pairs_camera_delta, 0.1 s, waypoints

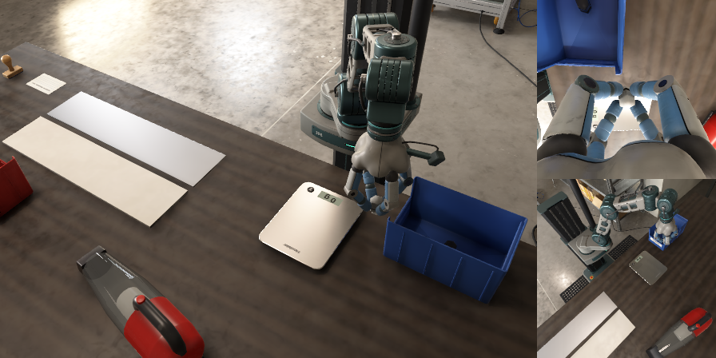R 215 44 936, 6 79 61, -97 19 -15, 22, tips 0 -20 156, 20 0 156, 0 21 156, -21 0 156. Camera 883, -6 -70 -71

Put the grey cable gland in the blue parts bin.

position x=+80 y=-6 z=+1 rotation rx=+0.5 ry=+2.5 rz=+0.7 grip=-15 thumb thumb_x=+0 thumb_y=+8 thumb_z=-4 index index_x=-13 index_y=+0 index_z=-7 middle middle_x=+0 middle_y=-13 middle_z=-7 ring ring_x=+13 ring_y=+0 ring_z=-7
